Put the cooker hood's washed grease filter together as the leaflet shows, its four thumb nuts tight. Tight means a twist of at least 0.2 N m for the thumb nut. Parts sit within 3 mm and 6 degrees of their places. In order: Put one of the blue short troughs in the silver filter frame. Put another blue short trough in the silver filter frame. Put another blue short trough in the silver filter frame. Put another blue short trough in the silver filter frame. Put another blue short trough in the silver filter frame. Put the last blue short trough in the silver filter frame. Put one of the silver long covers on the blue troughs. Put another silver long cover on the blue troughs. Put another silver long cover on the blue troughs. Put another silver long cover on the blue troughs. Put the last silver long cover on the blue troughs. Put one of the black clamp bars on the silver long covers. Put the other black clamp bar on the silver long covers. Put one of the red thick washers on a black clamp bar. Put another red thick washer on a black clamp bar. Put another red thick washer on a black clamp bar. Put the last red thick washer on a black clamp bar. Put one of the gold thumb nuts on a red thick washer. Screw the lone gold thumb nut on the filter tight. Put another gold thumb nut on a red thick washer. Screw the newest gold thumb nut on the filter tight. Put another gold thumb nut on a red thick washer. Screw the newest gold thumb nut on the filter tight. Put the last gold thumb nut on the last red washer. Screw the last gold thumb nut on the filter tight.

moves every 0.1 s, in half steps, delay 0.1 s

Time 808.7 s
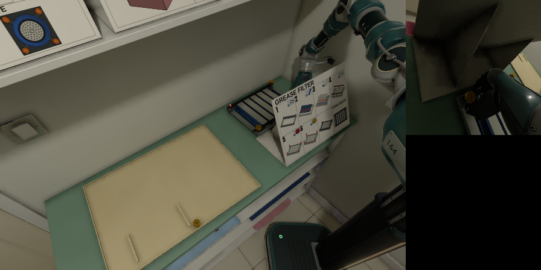C549 R612682464500600499476499403019t514523624i515571625m507544567r490541559l479540553e618568443

Rm500500506r500499505l500500502
Rl500500502
hold
Rr500500502l500500502
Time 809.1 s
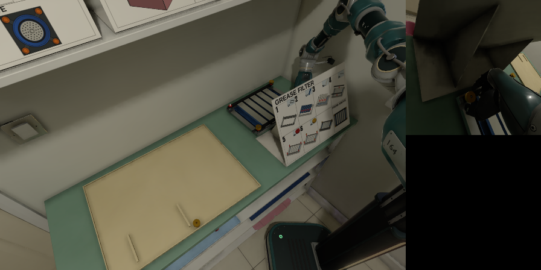C549 R612682464500600499476499403021t514522624i515572625m507543574r490540565l478539557e618568443

hold
Rr500500501l501500502
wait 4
R500498498500494500500t501497500i500502500
R500500498500486500500
R500500496500474500500i500501500
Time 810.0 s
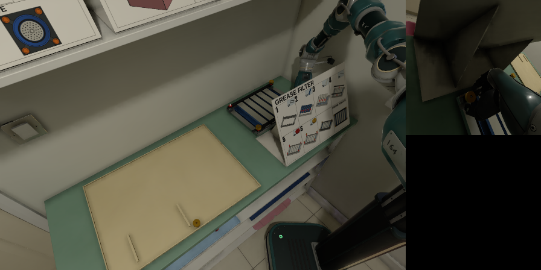C549 R612682464500600499478499402021t514522624i515573625m507543574r490540566l479539559e618568443

R500500496502464500500
R500500496502462500500
R498498498500462500500
R498498498500460500500
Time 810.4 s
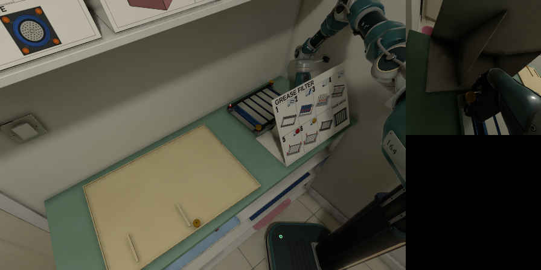C549 R612682464500600500501500400024t515519624i515574625m507543574r490540566l479539559e618568443

R500498498500460500500
R502498496500462500500
R500498496500462500500
R500498498500462500500
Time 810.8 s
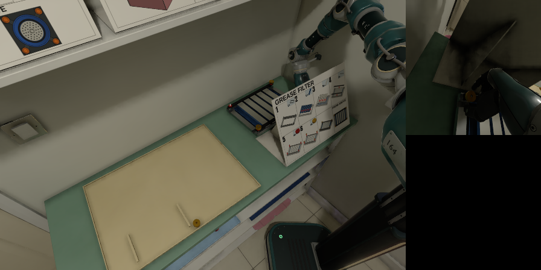C549 R612682464500600500530500404024t515519624i515574625m507543574r490540566l479539559e617568443

R500500498500462500500
R500500498500460500500
R500500496500460500500
R500498496502462500500
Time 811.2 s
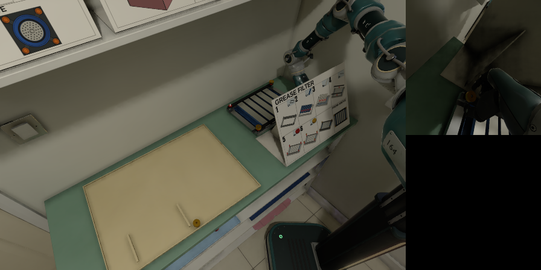C549 R612682464499600499556500417024t515519624i515574625m507543574r490540566l479539559e617567443

R500498496502462500500
R500500498500462500500
R500500498500462500500
R500500498500460500500
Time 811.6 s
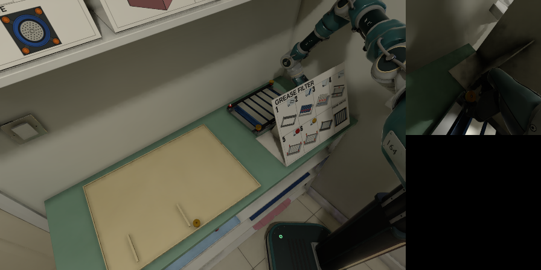C549 R612682464499600500577500436024t515519624i515574625m507543574r490540566l479539559e618566443

R500498498500460500500
R500500496500462500500
R500498496502462500500
R500498496502462500500
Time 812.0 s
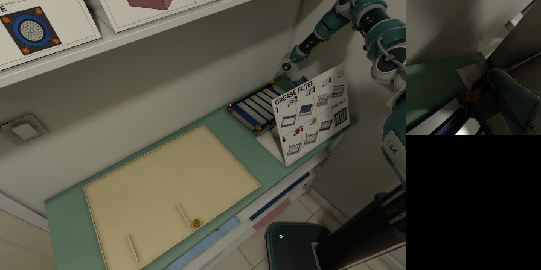C549 R612683464499600499592500461024t515519624i515574625m507543574r490540566l479539559e618565442

R502498498500462500500
R502500498500462500500
R500500498500462500500
R500498496502472500500
